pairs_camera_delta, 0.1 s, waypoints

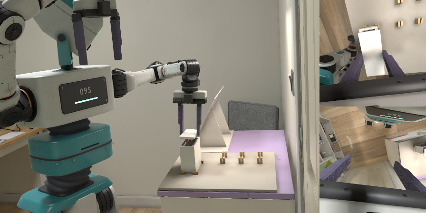R -170 -141 1144, 9 98 18, 61 -19 77, 128. L 122 102 1577, 1 99 15, 96 3 -27, 57. Base. Camera 1396, -9 -98 -18

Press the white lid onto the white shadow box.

R: position x=+0 y=+0 z=+1 rotation rx=+0.0 ry=+0.0 rz=-0.1 | L: position x=-5 y=+9 z=+10 rotation rx=+0.1 ry=-0.1 rz=+0.5 grip=-10 | base forward=-1 left=+0 turn_left=+0.0
